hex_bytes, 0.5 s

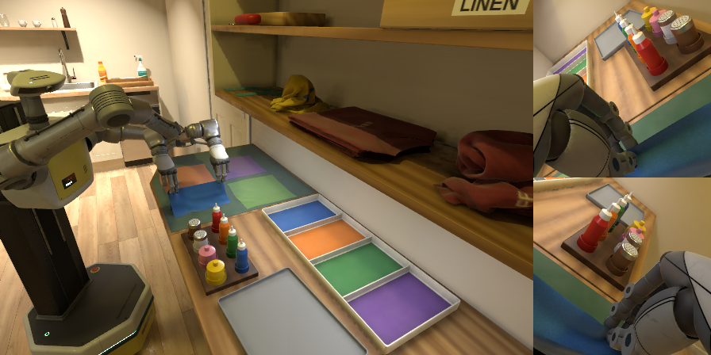R -368 594 1027, 7 99 -12, 49 -14 -86, 0, tips 18 45 133, 27 57 136, 7 56 134, -11 46 60. L -192 594 1122, 7 99 -11, -49 13 86, 0, tips 18 -44 133, 25 -59 134, 7 -58 134, -12 -46 60. Base. Camera 699, 1 46 89, 100 -2 0

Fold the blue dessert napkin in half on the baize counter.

80F67A84E800800800FFF8008008008008008008008008008008008007FA983851800800800FFF800800800800800800800800800800800800800800800
